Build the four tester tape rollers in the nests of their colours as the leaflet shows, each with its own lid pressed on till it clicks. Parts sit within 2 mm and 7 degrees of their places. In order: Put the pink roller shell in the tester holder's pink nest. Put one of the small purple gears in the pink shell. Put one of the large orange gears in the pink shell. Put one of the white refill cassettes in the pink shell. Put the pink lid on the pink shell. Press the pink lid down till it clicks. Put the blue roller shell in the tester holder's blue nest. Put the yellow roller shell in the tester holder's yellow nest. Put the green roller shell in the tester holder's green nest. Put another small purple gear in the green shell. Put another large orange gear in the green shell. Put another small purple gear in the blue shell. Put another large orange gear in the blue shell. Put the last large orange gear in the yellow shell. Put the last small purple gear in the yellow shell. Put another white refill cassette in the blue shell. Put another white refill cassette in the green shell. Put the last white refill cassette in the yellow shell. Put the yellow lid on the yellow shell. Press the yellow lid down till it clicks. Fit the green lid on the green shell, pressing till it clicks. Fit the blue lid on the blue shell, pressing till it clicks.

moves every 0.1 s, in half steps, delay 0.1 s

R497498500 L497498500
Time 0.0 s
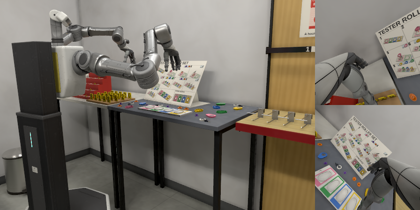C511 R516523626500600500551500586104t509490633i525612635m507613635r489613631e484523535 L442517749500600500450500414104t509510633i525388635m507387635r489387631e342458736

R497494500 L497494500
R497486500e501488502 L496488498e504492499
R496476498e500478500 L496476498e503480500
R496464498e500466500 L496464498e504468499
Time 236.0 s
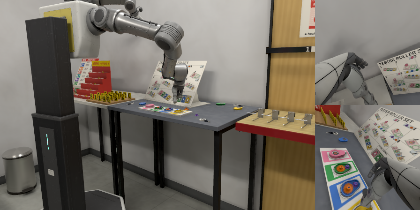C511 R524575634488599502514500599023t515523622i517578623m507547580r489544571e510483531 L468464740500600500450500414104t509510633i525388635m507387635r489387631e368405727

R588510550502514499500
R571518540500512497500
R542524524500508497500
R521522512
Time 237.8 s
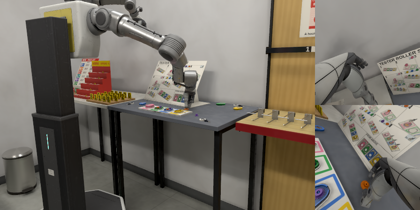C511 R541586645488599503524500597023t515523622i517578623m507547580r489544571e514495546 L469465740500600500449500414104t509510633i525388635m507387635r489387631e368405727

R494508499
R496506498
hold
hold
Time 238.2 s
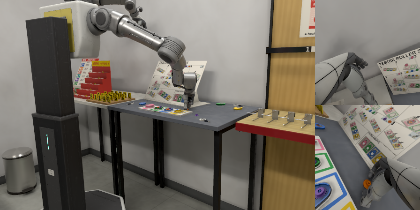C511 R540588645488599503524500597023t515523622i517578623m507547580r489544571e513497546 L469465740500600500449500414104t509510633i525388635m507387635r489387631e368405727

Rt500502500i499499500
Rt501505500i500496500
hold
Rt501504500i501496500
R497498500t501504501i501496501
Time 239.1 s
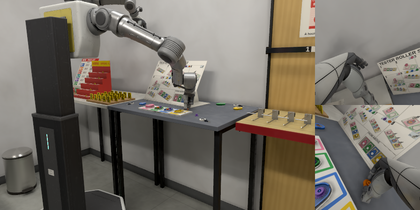C511 R540588645488599503524500597010t517532622i518571623m507547580r489544571e513497546 L468465740500600500449500414104t509510633i525388635m507387635r489387631e368405727

R497490500t500501500i500499500
R497482500t500505498i500496498m500500499r500500499
R497474500t501505497i501495497m500500497r500500497
R497470500t501508497i501492497m500500496
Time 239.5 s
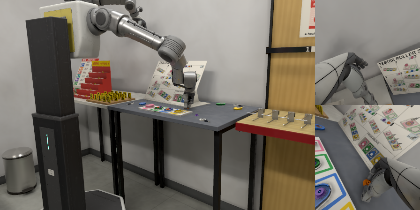C511 R541586645488599503524500597009t517533623i518570624m507547580r489544571e513496546 L469465740500600500449500414104t509510633i525388635m507387635r489387631e368405727

R497470500t501509498r500500497
R497476500t501509498i501490497m500500497r500500497
R496484501t501510497i502489496m500500497r500500497
Rt501511496m500500497r500500497
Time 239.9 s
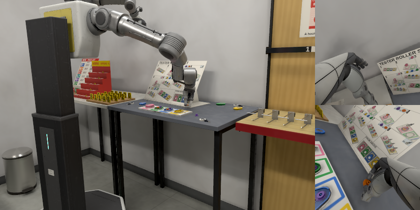C511 R541581645488599503524500597009t517534623i518570624m507547575r489544566e514493544 L468464740500600500449500414104t509510633i525388635m507387635r489387631e368405727

R497494500t501511496i502489495m500500497r500501497
hold
Rt501511496m500500497r500501497
hold
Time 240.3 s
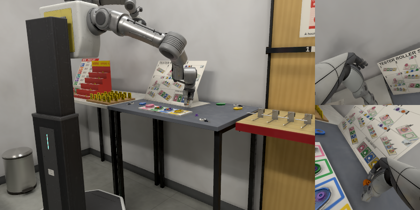C511 R541581645488599503524500597009t517534623i518570624m507547572r489545563e514492544 L469465740500600500449500414104t509510633i525388635m507387635r489387631e368405727

R497494500t501511496m500500497r500501498
R495488496
R489478485500502500500t501511496i502488495m500501498r500502499
R481472470500504500500
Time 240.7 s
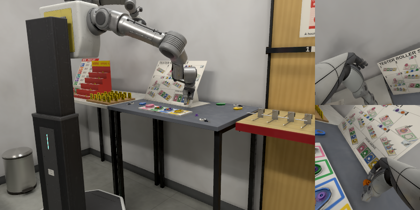C511 R540579645488599503524500597009t517534623i518570624m507547568r489546561e515491544 L469465740500600500449500414104t509510633i525388635m507387635r489387631e368405727

R469472443500506500500
R457476423500506500500e467474430
R448488404500508500500
R445502399500508500500
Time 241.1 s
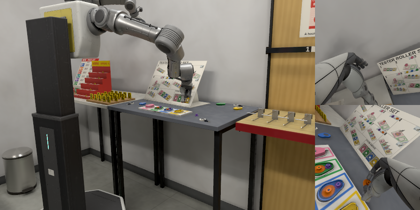C511 R534574633489599504528500596009t517534623i518570624m507548568r489547560e510486533 L469465740500600500449500414104t509510633i525388635m507387635r489387631e368405727

R451514412500508500500t501511496
R464522433t501511497
R478528459498504501500
R488526479
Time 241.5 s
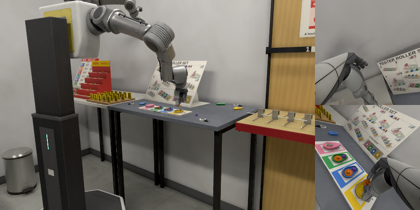C511 R526577616489599504533499595009t517533623i518570624m507548568r489547560e499484518 L468464739500600500450500414104t509510633i525388635m507387635r489387631e368405727

R494520492t501511496
R496512498t501512496
hold
hold
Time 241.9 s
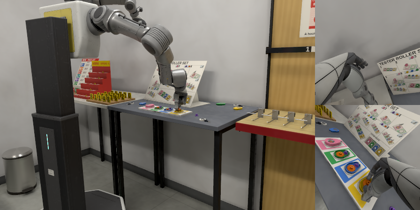C511 R525581615488599504534500594009t517533623i518570624m507548568r489547560e497487517 L469465740500600500449500414104t509510633i525388635m507387635r489387631e368405727

hold
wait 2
R499500498
hold
R497504500
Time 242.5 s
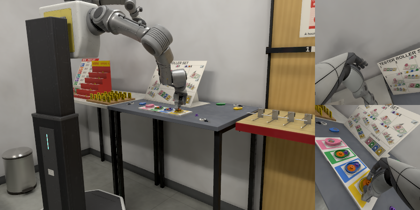C511 R525581615488599504534500594009t517533623i518570624m507548568r489547560e497487517 L469465740500600500449500414104t509510633i525388635m507387635r489387631e368405727

R497506500
R497508500
R497506500
R497504500
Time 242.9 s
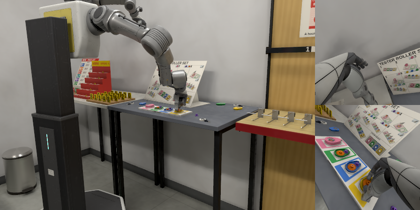C511 R525583615488599504534500594009t517533623i518570624m507548568r489547560e497488518 L468465740500600500449500414104t509510633i525388635m507387635r489387631e368405727

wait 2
Rt501506499i501494498
Rt500500501i500499500
Rt500499500i500501500
hold
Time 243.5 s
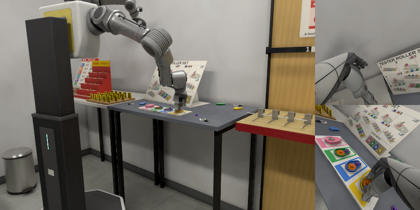C511 R525583615488599504534500594010t517533623i518570624m507548568r489547560e497489518 L468465740500600500449500414104t509510633i525388635m507387635r489387631e368405727

Rt500498500i500502500
Rt500497500i500502500
Rt499493500i499505500m500500501
Rt498491500m500499506r500498505
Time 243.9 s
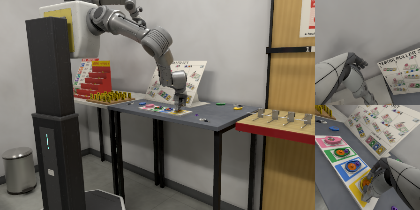C511 R525584615488599504534500594011t517533622i518572624m507548568r489547560e497489518 L469465740500600500449500414104t509510633i525388635m507387635r489387631e368405727

Rt498492500i499503499m500498508
Rt499494500i500502499m500498508r500499506
Rm500500506r500499506
Rt500499501i500499500m500501505r500498506
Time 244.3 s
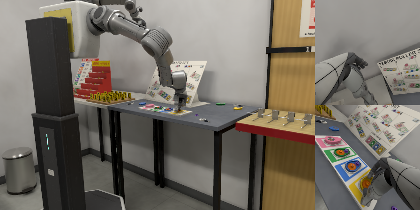C511 R525584615488599504534500594019t516525622i517575623m507546576r489545565e497489518 L468465740500600500449500414104t509510633i525388635m507387635r489387631e368405727

R497496500t500502500i500497499m500501502
Rt501507500i501494499m500500498r500500499
R499490498t501510498i502491497m500500496r500500497
R499484498t500500501i500502501m500500501r500500501
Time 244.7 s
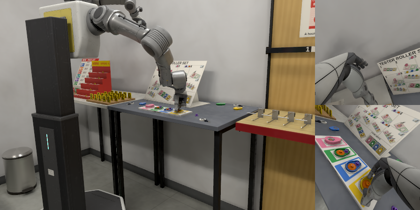C511 R525583615488599504534500594017t516527622i518573622m507547579r489543570e497489518 L469465740500600500449500414104t509510633i525388635m507387635r489387631e368405727

R500476497t499496501i499505502m500500503
R505472496t499495501
R509472496
R509478496
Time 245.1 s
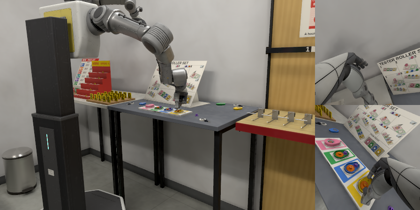C511 R526580614489599504533500594016t516528622i518574623m507547580r489543571e498485517 L469464740500600500449500414104t509510633i525388635m507387635r489387631e368405727

R508484497
R503490498
R499494498
hold
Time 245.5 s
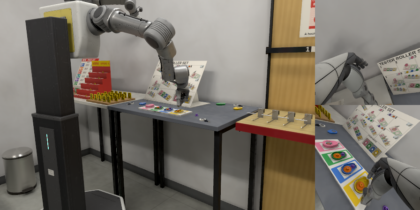C511 R528576614488599504534500594018t516527622i517575624m507547580r489543571e500481517 L469465740500600500449500414104t509510633i525388635m507387635r489387631e368405727

hold
R505496494502502499500t500501500i500499500
R516492488500508497500t500504500i500496499m500500499r500500499
R536490474499516498500t500501500i500498500m500500501r500500501
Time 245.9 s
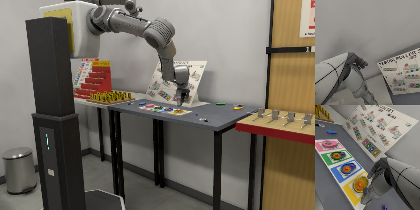C511 R529576613489599505535500594017t516527622i517574624m507547580r489543571e500480517 L468465740500600500449500414104t509510633i525388635m507387635r489387631e368405727

R555492463498524497500t500502499i500497499m499500500r500500499
R572496453498532494500t500499500i500501500m500500501r500500501
R579504445496536495500
R571514451498534497500t500500501
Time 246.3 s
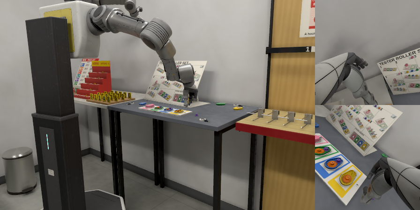C511 R542575605492600505551500586014t516529622i518572623m507547580r489543571e496481514 L469465740500600500449500414104t509510633i525388635m507387635r489387631e368405727

R556520465498526497500
R532524479498516497500
R515522489498508497500r500500499
R504516495
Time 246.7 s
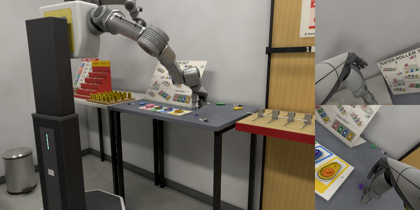C511 R552580599494600505564501577015t516529623i518573623m507547580r489543572e493488514 L469465740500600500449500414104t509510633i525388635m507387635r489387631e368405727

R499508498
R497502500
hold
hold
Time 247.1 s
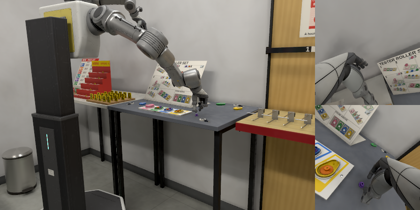C511 R553582599494600504565500576015t516529623i518573623m507547580r489543571e492491515 L468464740500600500449500414104t509510633i525388635m507387635r489387631e368405727

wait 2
R494506502
R489514505
R487520507
R487520507
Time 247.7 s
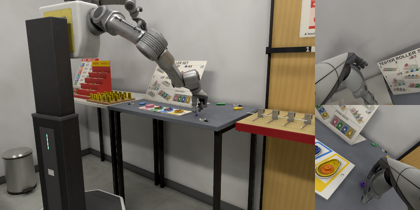C511 R552583599494600504565500576015t516529623i518573623m507547580r489543571e491492515 L469465740500600500449500414104t509510633i525388635m507387635r489387631e368405727

R492518506
R494514502
R497508500
R497504500
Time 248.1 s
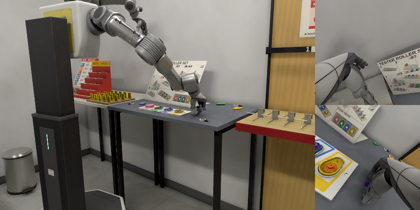C511 R551588600494600504565500576015t516529623i518573623m507547580r489543571e490497516 L469465740500600500449500414104t509510633i525388635m507387635r489387631e368405727

hold
Ri500500501
hold
Rt500499500
Rt501502500i500499501
Rt501505500i500496501
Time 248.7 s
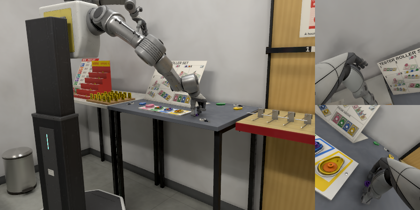C511 R551588601495600505565500576014t516529622i518572623m507547580r489543571e490497516 L469465740500600500449500414104t509510633i525388635m507387635r489387631e368405727

hold
R496502498500500500500t501505500i501495500
Rt501505500i501495500
Rt501505500i501495500
